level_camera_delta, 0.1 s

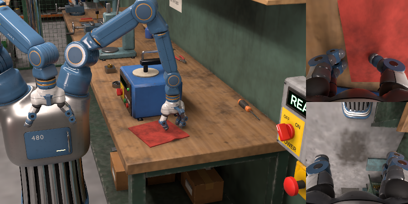R -337 585 1217, 0 100 0, 96 0 27, 115, tips 0 -72 116, 15 70 117, -15 70 117. L 88 806 1629, 3 100 1, -87 3 -49, 45, tips 0 35 116, 15 -33 117, -15 -33 117. Camera 1682, 0 40 92, 100 0 0

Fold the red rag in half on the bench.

R500500500 L500502500500500500501t500500500i500499500m500499500
